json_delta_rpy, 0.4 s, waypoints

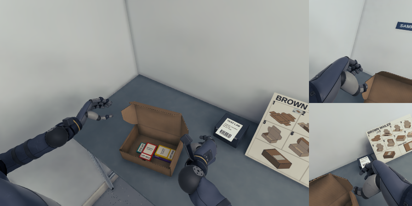R 534 -170 1043, 56 59 -57, 72 -69 0, 24, tips 15 20 125, 15 74 126, 6 43 74, -10 40 66, -22 39 60. L 502 198 1089, 68 -58 -44, -73 -57 -38, 40, tips 15 -20 124, 21 -74 125, 4 -74 125, -12 -75 122, -28 -76 109. Base. Camera 114 -277 1655, 61 39 -69, 47 -88 -9

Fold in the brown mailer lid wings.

{"right": {"position": {"x": 0.0, "y": -0.1, "z": 0.2}, "thumb": {"thumb_x": 0.1, "thumb_y": -0.3, "thumb_z": 0.0}, "index": {"index_x": -0.2, "index_y": 0.0, "index_z": 0.0}, "middle": {"middle_x": -0.1, "middle_y": 0.1, "middle_z": 0.9}, "ring": {"ring_x": 0.0, "ring_y": 0.1, "ring_z": 0.0}, "little": {"little_x": 0.2, "little_y": 0.1, "little_z": 0.0}}, "left": {"position": {"x": 3.2, "y": 6.4, "z": -44.5}, "rotation": {"roll": -8.7, "pitch": 21.6, "yaw": 14.4}, "thumb": {"thumb_x": -0.1, "thumb_y": -0.2, "thumb_z": 0.0}, "index": {"index_x": 0.0, "index_y": -0.5, "index_z": -0.5}, "middle": {"middle_x": 0.0, "middle_y": 0.1, "middle_z": 0.0}, "ring": {"ring_x": 0.0, "ring_y": 0.1, "ring_z": 0.0}, "little": {"little_x": -0.1, "little_y": 0.0, "little_z": 0.0}}}
